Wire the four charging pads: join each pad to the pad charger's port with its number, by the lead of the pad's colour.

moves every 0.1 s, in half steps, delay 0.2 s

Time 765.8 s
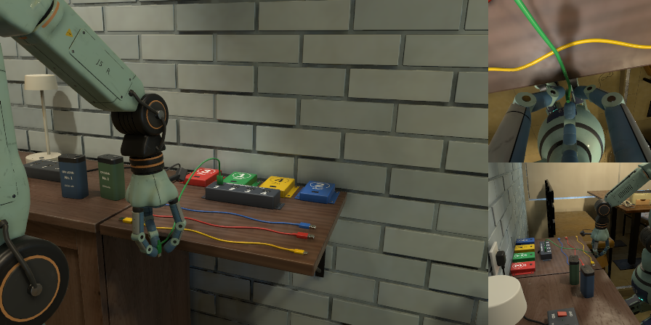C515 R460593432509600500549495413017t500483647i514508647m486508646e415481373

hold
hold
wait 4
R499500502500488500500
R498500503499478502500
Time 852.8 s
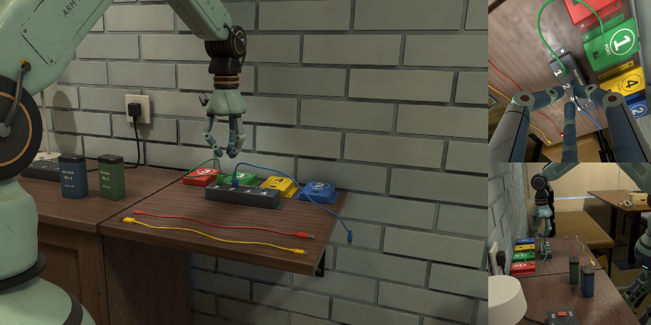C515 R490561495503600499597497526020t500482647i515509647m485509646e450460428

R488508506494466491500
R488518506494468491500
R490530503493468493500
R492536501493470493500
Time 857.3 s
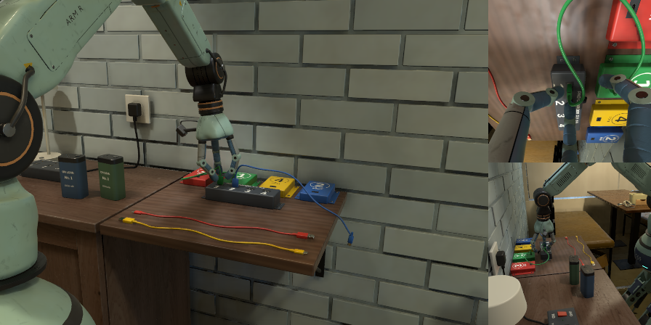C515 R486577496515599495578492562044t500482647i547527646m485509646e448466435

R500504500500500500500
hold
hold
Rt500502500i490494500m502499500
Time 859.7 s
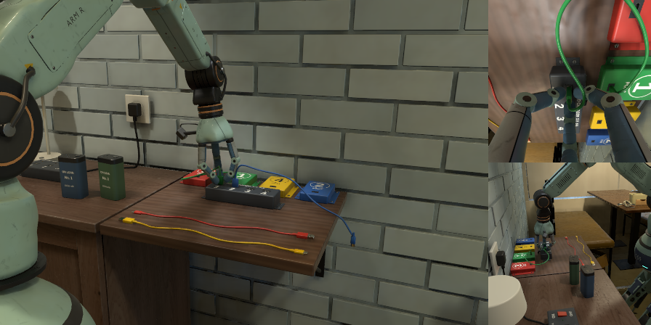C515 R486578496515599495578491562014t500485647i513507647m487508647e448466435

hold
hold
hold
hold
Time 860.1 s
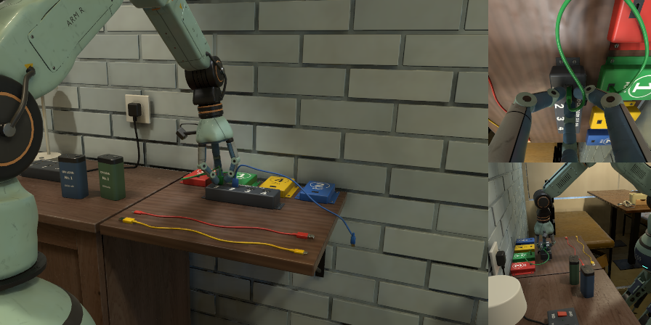C515 R486578496515599495578491562015t500485647i513507647m487508647e448466435

hold
hold
R501498498t500505500i496498500m504497500
R501496498
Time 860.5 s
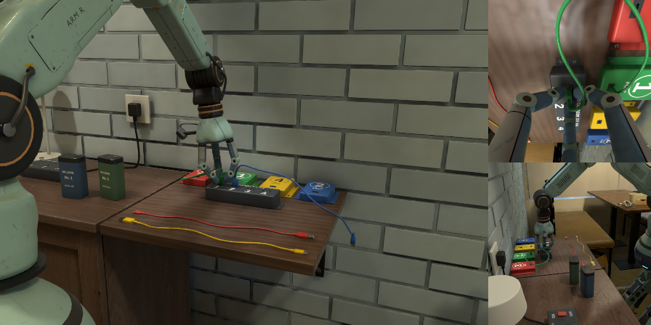C515 R486578496515599495578491562015t500485647i513507647m487508647e448466435

Rt500505500i496498500m505497500
Rt500500499i495497500m505497500
Rt500504498i495497497m505497497
Rt500511495i488493493m512493492
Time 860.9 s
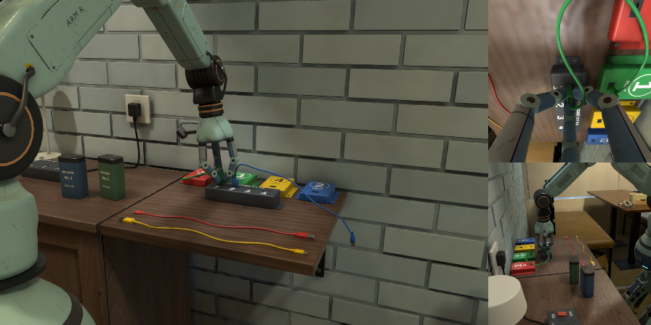C515 R486578496515599495578491562008t500488647i511506648m490506648e448466435

Rt500517492i482489487m519489487
Rt500517491i481488486m520489486
Ri481488487
hold
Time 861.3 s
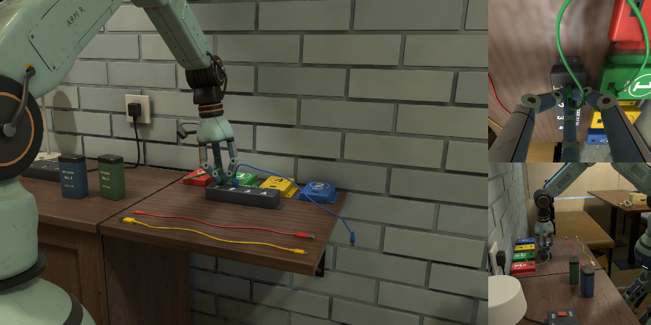C515 R487578496515599495578492562004t500490646i509506646m492505646e448466435

hold
R497500500
R497504500
hold
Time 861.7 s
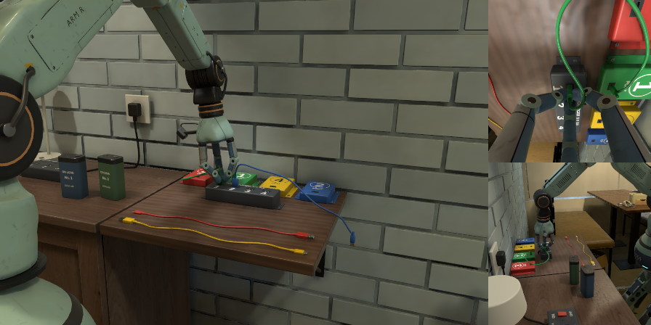C515 R486578496515599495578491562004t500490646i508506646m492505646e448466435

R498506499
R500510500
R500512500
hold
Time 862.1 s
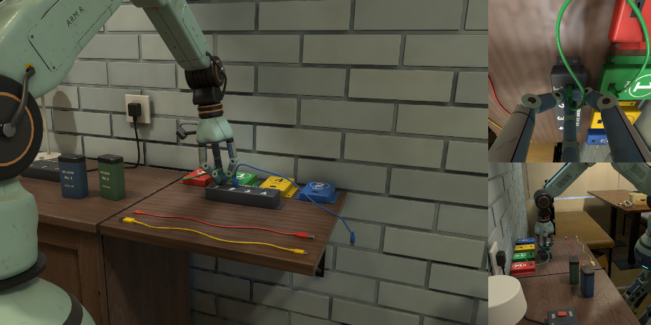C515 R486578496515599495578491562003t500491646i508506646m492505646e448466435

R499512502
R499512502
hold
hold
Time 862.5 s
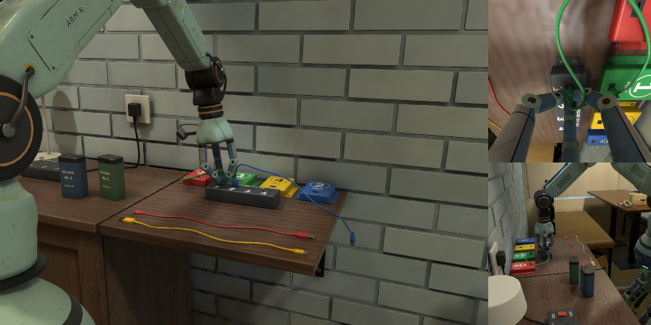C515 R486579496515599495578491562003t500491646i508507646m493505646e448466435

R499512502
R499514502
R500516500
R500516500
hold
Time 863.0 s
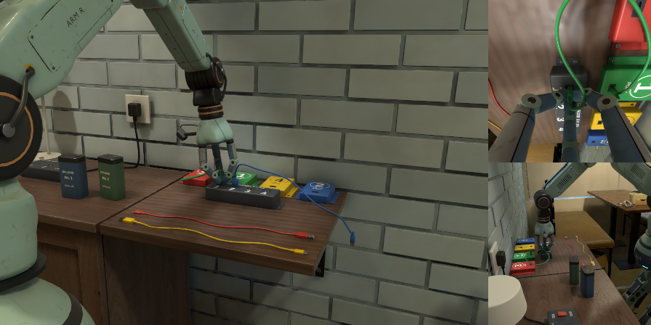C515 R487579496515599495578491562003t500491646i508507646m493505646e448466435

hold
R499512502
R499508502t500513494i485489490m516491490
R499502502t500511494i487489491m514491491
R499500502t500511495i488490492m513492492
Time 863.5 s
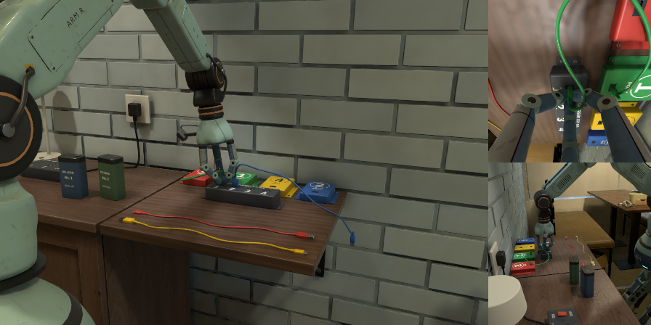C515 R487579496515599495578491562003t500491646i507507646m493505646e448466435

R499500502t500510495m512492492
Ri489491493m512493493
Rt500510495
Rm511493493
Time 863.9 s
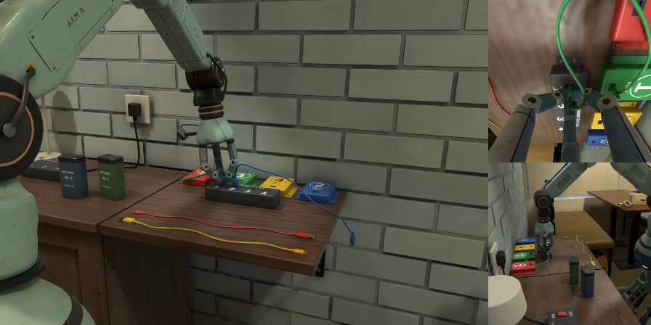C515 R487579496515599495578492562003t500490646i508507646m493504646e448466435

Rt500497500i503501500m497501500
hold
Rt500497500i503501500
Rt500496500i503501500m498502500
Ri502502500m498502500
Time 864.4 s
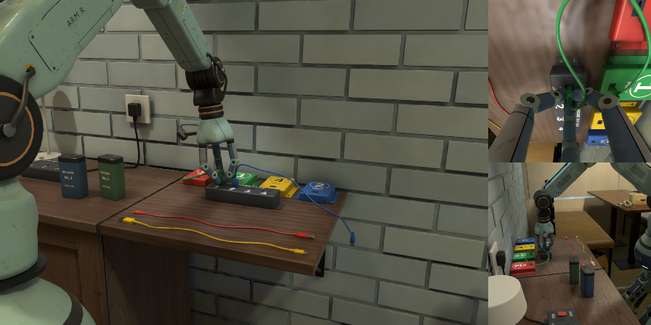C515 R487579496515599495578491562008t500487647i510508646m490505646e448466435

Rt500496500i502502500m498503500
Rt500496500i502502500m498502500
R500500500i503501500m497502500
Ri503501500
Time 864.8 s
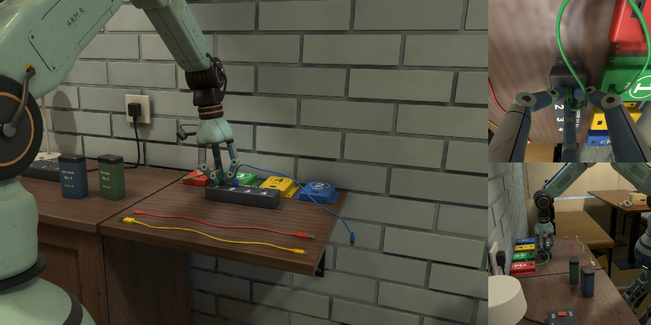C515 R486579496515599495578491562014t500483647i512510646m489507646e448466435

Ri503500500m496502501
Ri504500500
hold
Ri504501500
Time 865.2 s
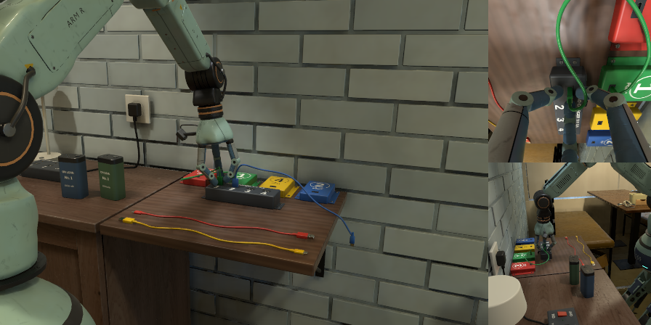C515 R486579496515599495578491562019t500481647i515510646m488507645e448466435

Ri504502500
R500494500i504502500
R500488500i504503501
R500480500i505503501
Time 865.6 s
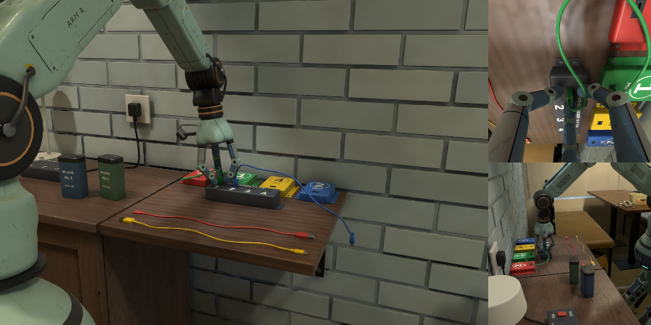C515 R486579496515599495578492562022t500481647i520511646m488507645e448466435

R500472500i505503501
R500464500i504502501
R500458500i504502500
R500456500i504502500
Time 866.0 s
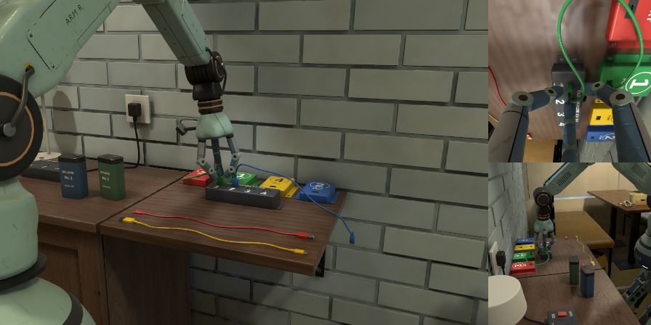C515 R486574496515599495578491562027t500481647i525515647m485509646e447463433

R498456499i504502500
R498460499i505503500
R500464500i505503500
R502478501i505503500
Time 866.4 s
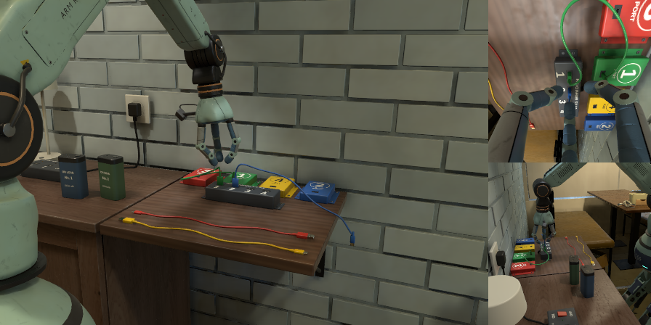C515 R486564496515599495578491562031t500481647i529517647m485509646e446459430

Ri505503500
R500500500i505503500
Ri505503500
Ri495497499m498501500
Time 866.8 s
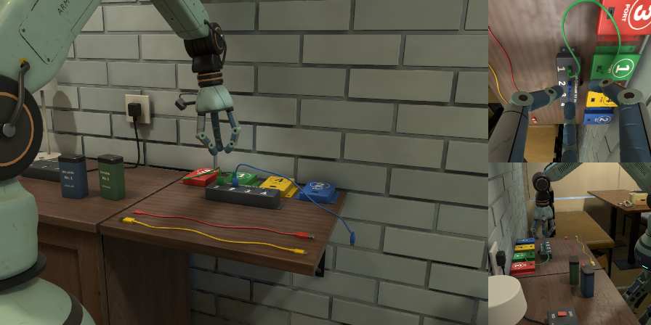C515 R486560496515599495578491562035t500481647i535520647m485509646e445459429

R514498495i488493499
R532496486500500503500i489493499
R556494477503500507500i489494500
R577492469503500507500i489494500
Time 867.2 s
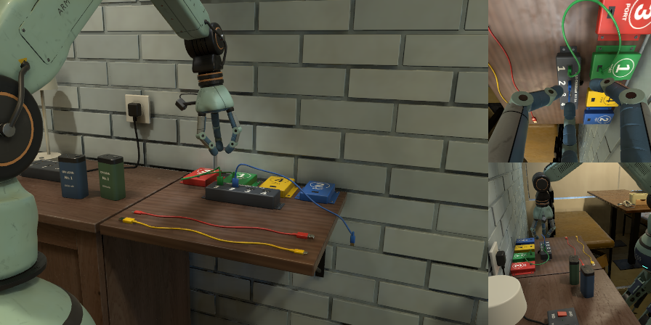C515 R488560495515599495578492562033t500481647i530517647m484509646e447458428

R583494467503500507500t500501500i497499500m501499500
R583498467503498507500t500504498i497498498m506497498
R585502468503498507500t500501500i498499499m499500500
R586502471503500507500t500503499i494496499m503498499
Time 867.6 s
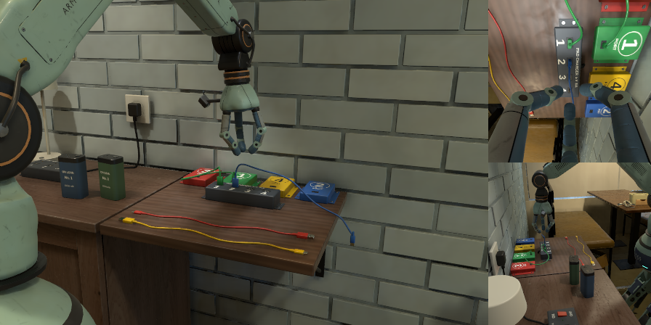C515 R504558489509600497578495562026t500481647i521512647m484509646e456460425

R581502470504500508500t500505498i491495497m505497497
R578504468504500508500t500498501i500500501m498501501
R578510468503500510500i500500501
R582516468503500510500i502501502
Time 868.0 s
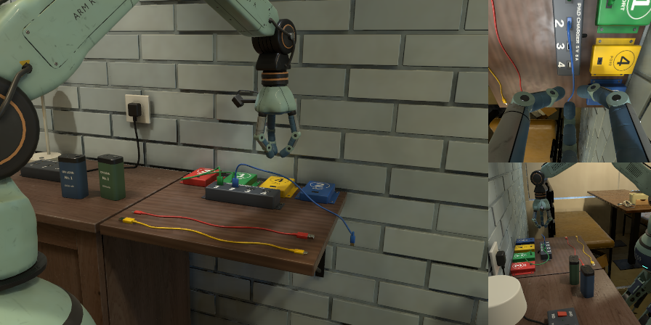C515 R523559482503600500578498562014t500486645i515509645m488507644e467465423

R583522471504500508500
R581526470504500508500
R579530469504500508500
R573534471503500507500
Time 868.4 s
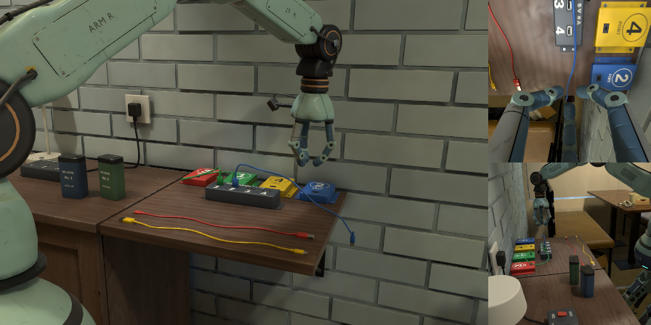C515 R541563475495600502578502562022t500481647i517510646m484509646e480477421

R566538474502500504500
R555540478
R543538484
R530530490
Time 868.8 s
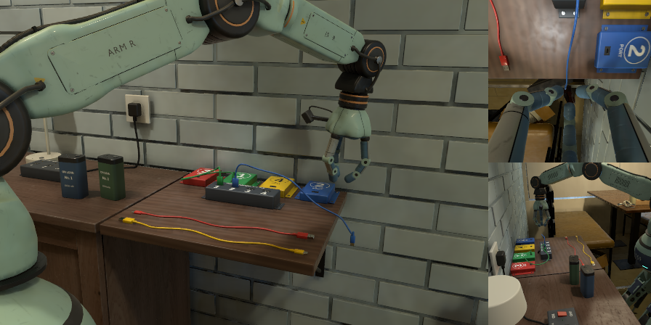C515 R556570468490599504578505562022t500481647i517510646m484509646e492493419

R517518493
hold
hold
hold
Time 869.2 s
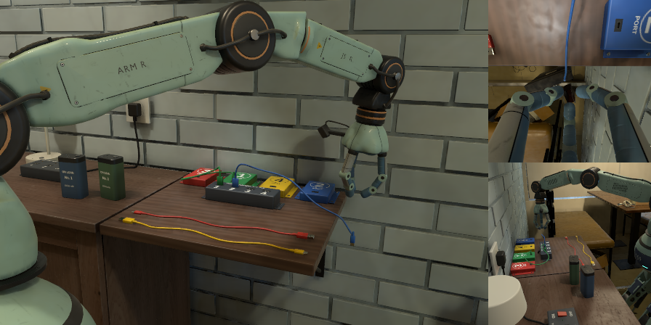C515 R562576466491599504578505562022t500481647i517510646m484509646e495499418

R499510494498502499500i499499500m501500500
R500522490500502497500
R499534487498502496500
R501542486496504495500
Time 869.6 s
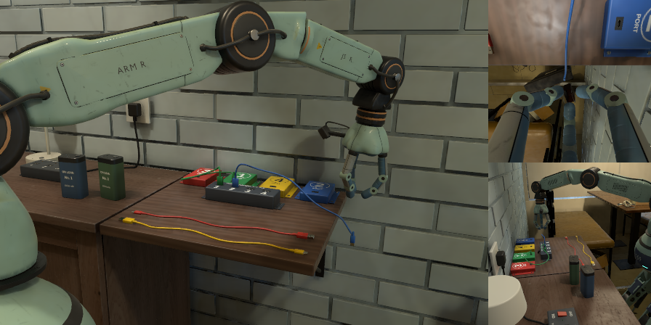C515 R561578465491600504579505562022t500481647i516509646m484509647e494498418

R501548488497504493500
R500550493497504493500
R498548496
R497548498
